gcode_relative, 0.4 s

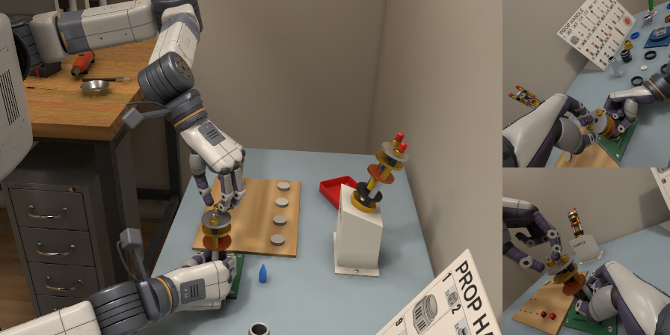R 539 -107 864, 5 93 -36, 99 -1 12, 7, tips 22 31 124, 17 63 125, 6 43 72, -10 40 64, -21 39 58. L 537 -81 966, 2 1 -100, -88 48 -1, 17, tips 15 -31 124, 24 -62 125, 7 -63 125, -10 -40 64, -22 -40 58. Base. Camera 677 -840 1475, -9 86 -50, 99 11 1

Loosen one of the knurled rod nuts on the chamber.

T1 G91 G1 X0.0 Y0.0 Z0.0 A0.0 B0.0 C0.0 S8.3
T2 G91 G1 X0.9 Y0.6 Z0.2 A-0.1 B0.1 C-35.5 S16.7
T2 M100 (ring) 0.1 -0.2 2.0
